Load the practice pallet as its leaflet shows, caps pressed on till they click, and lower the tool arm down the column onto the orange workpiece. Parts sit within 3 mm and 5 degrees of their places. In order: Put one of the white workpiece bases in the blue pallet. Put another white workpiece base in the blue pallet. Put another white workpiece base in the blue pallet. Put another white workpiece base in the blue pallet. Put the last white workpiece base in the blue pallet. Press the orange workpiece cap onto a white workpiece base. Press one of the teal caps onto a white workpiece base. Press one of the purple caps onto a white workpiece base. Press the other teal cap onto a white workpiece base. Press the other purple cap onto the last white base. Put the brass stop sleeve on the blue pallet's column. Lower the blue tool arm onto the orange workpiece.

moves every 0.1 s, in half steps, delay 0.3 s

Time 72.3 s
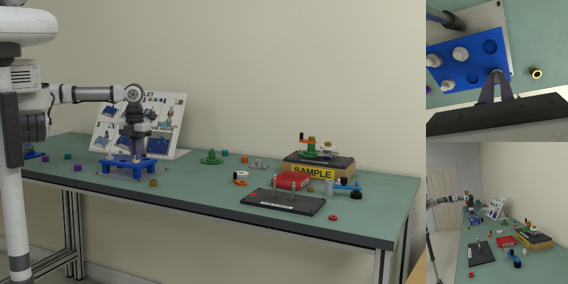C513 R434615662500600500588500452014e344558648

R500506500
R500506500
R500504500
hold
hold
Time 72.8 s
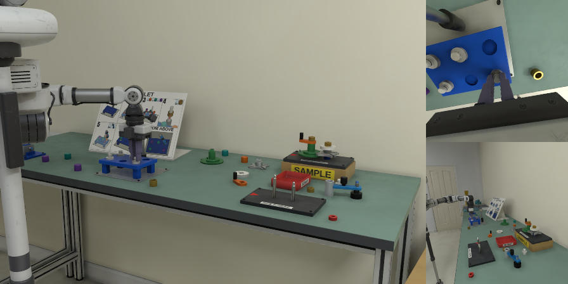C513 R434617662500600500588500452014e344559648

R500502500500500500522
hold
hold
hold
R500500500
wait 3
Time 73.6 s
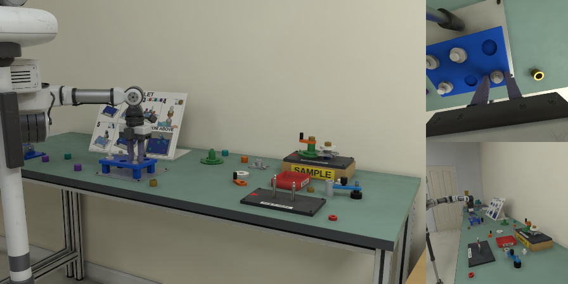C513 R434618662500600500588500452036e344559648

R500494500
R500486500
R497474500
R500464500
R506458497
R513458496
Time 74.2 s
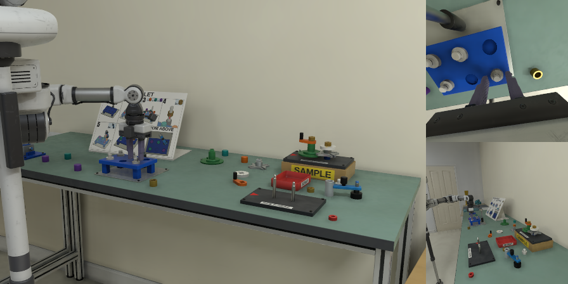C513 R434615662500600500588500452036e344558648

R523466495
R531476492
R535484491
R535492491
R528496492
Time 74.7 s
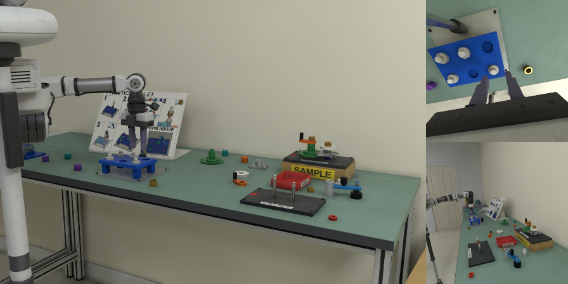C513 R437605661500600500588500452036e347553648

R518498496
R508500500
hold
hold
hold
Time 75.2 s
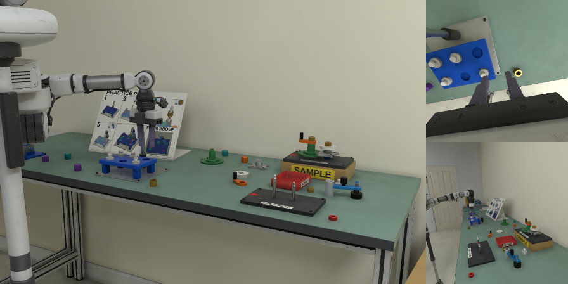C513 R444603660500600500588500452036e354551650

B503499500
B510495500
B520490500
B531484500
B541479500
B549475500
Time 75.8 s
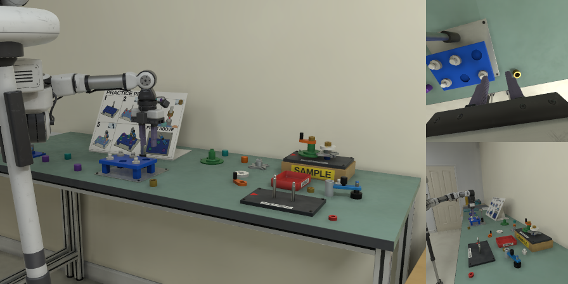C513 R447603661500600500588500452036e356551651

B554473499
B557472499
R500500500 B558471500
B557472500
B553473500
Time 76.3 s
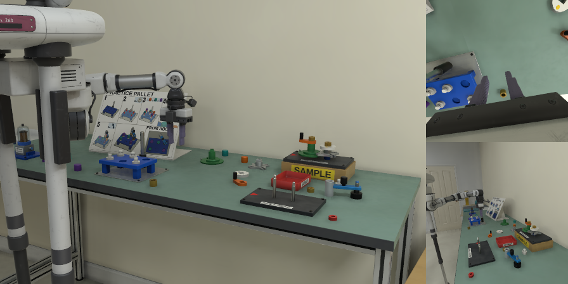C513 R473604671500600500588500452036e380551660

B548476500
B541479500
B532484499
B522489499
B511495500
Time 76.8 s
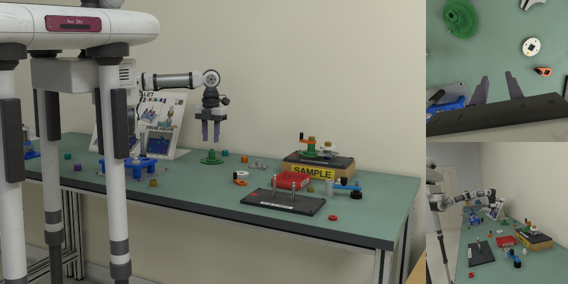C513 R503604683500600500588500452036e411551672

hold
hold
hold
hold
hold
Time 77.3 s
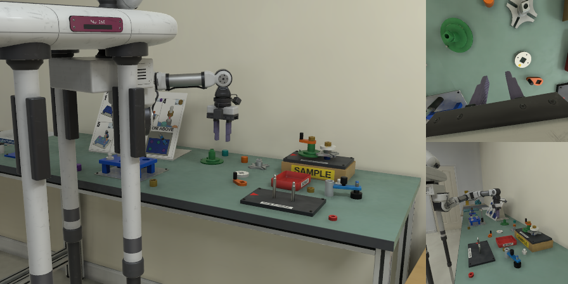C513 R511603686500600500588500452036e422551677

hold
hold
R506500497
R513502493
R527502488
R541502482
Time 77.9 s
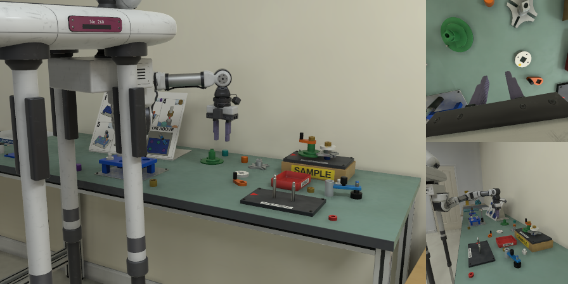C513 R511603686500600500588500452036e422551677

R558500474
R570500468
R578500463
R584502460
R590506457
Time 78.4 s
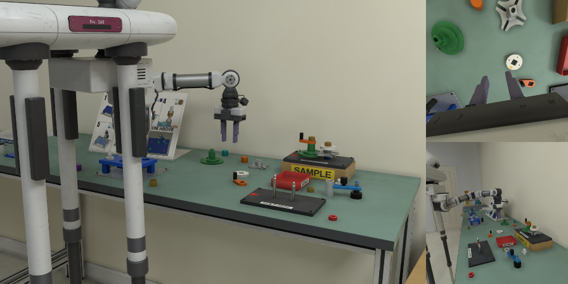C513 R520604682500600500588500452036e430551678

R592508457
R592504457
R591500456
R590500457
R590502457
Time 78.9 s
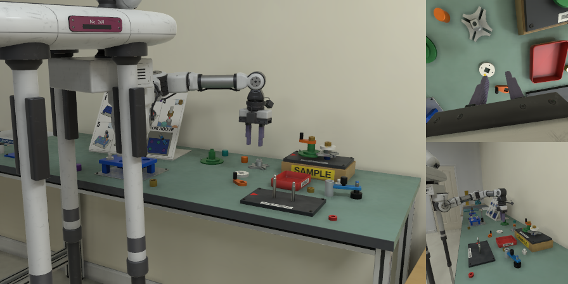C513 R544605671499600500588500452036e454550679

R591502456
R593504454
R592504457
R591504459
R591504459
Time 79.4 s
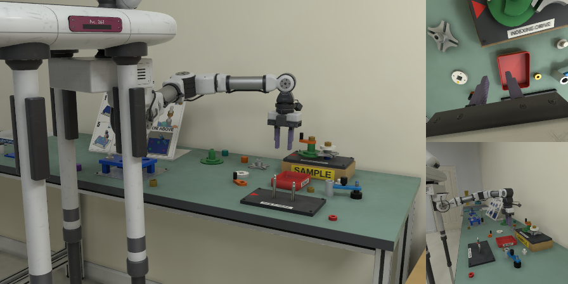C513 R568605659499600500588501452036e479551672

R588506462
R580510464
R573514468
R561520474
R551526478
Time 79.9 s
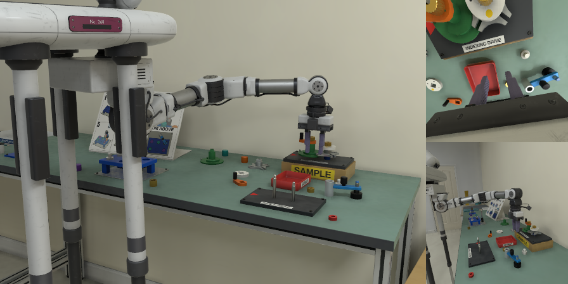C513 R593606647499600500588501452036e503553657

R541536482
R533544488
R523552492
R513556493
R506554497
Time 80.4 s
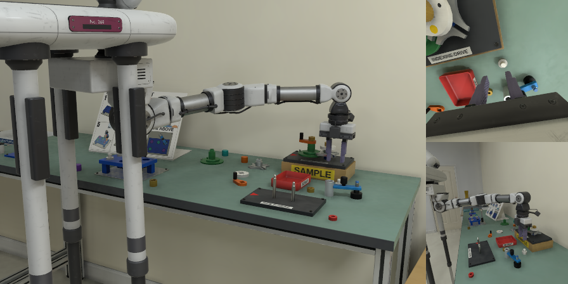C513 R608613640499600500588500452036e518558641

R500550500
R500536500
R500522500
hold
R500502500
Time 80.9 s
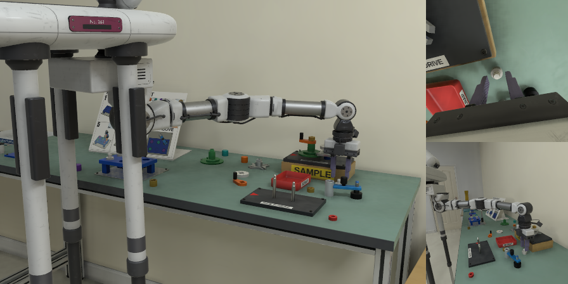C513 R612627639500600500588500452036e521565636

hold
hold
R500500500500500500494
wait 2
R500500500500500500494
hold
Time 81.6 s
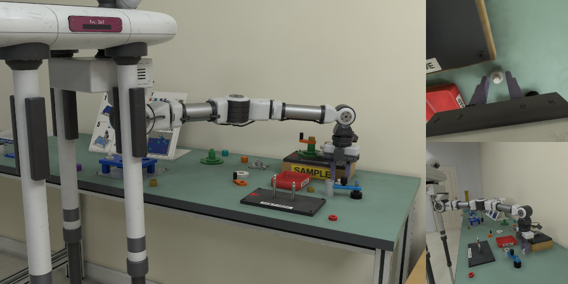C513 R612630639500600500588500452036e521566637

R500500500500500500494
hold
R500500500500500500494
hold
R500500500500500500495
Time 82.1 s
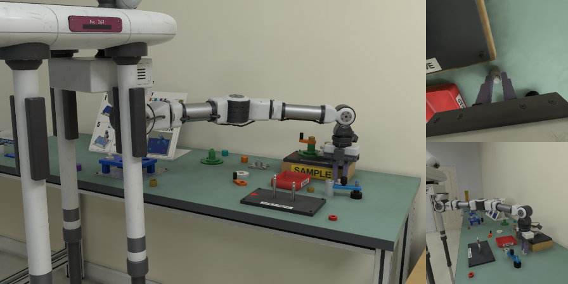C513 R612630639500600500588500452020e521566637

hold
R500500500500500500496
R500500500500500500504
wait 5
R500494500
R500486500
R501470499
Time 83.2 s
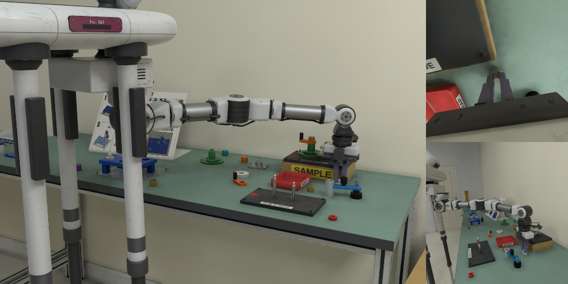C513 R612630639500600500588500452014e521566637

R503456500
R500444500
R496436501
R487440504
R476454507
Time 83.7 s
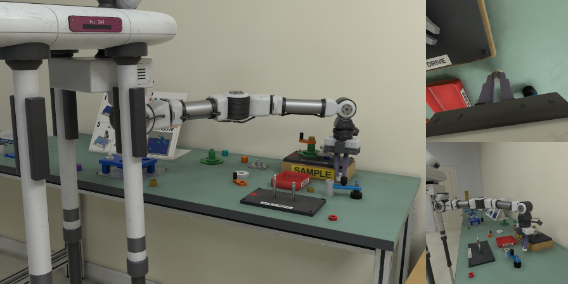C513 R612622639500600500588500452014e522563636

R465466509
R453474512
R438484513
R425494515
R414500517
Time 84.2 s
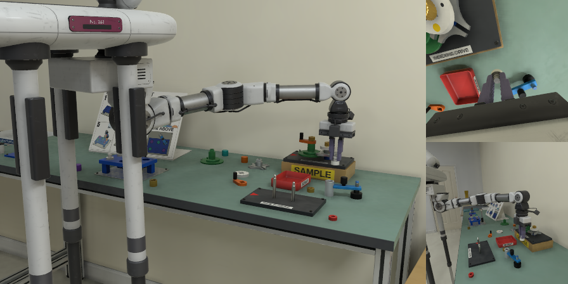C513 R606609640500600501588500452014e517556643

R406502519
R402502520
R399502520
R402500520
R404500521
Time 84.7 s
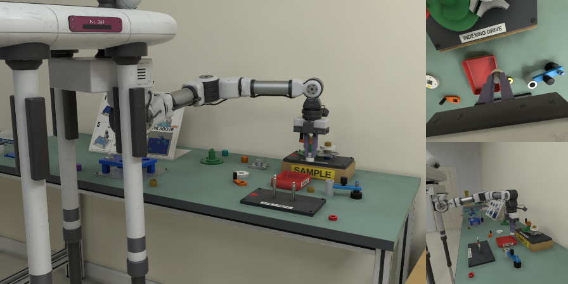C513 R584608645501600501588500452014e497553662

R404500521
R404500521
R402500523
R402502523
R402500523
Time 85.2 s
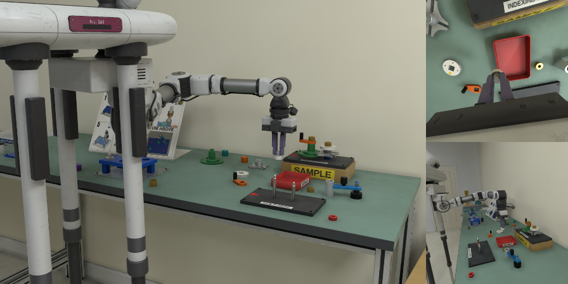C513 R557608650501600501588500452014e473551675

R401500521
R401500521
R402500520
R402500520
R399500520
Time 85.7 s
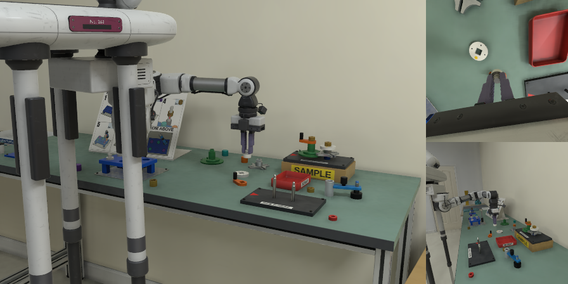C513 R533608656500600501588500452014e446550679

R401500521
R401500524e396514468
R402500523e399518462
R402500520
R402500520
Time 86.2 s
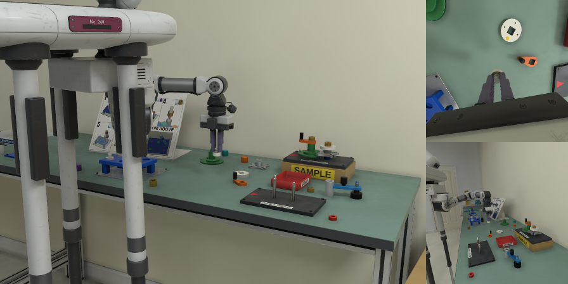C513 R504608662500600500588500452014e417551675

R401498521
R401496521
R401496521
R402498520
R405500517
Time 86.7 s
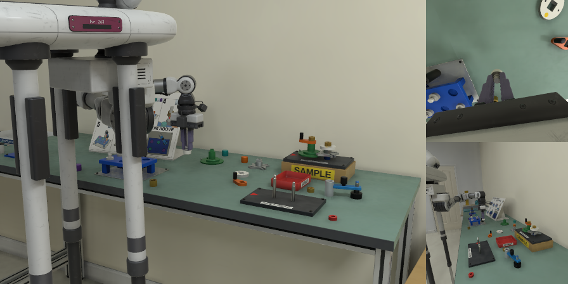C513 R477608668500600500588500452014e389555662

R409500519
R418502519
R432506516
R446512511
R467520507
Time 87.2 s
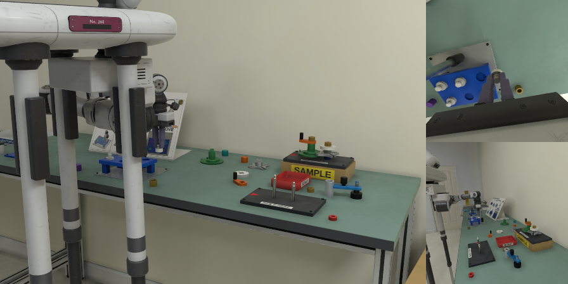C513 R451607673500600500588500452014e369560641

R482526504
R493524501
R499518501
hold
hold
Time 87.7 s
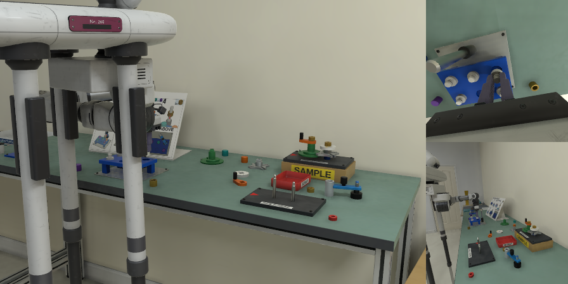C513 R441612676500600500588500452014e363563631

R500500500
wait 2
R500504500
R501506501
R500508503
R499508501
R499508499
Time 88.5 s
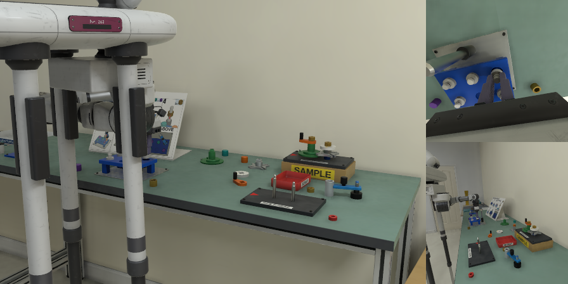C513 R441614676500600500588500452014e363565631

R499508499
R500506500
R499506501
R500506500
R500504500
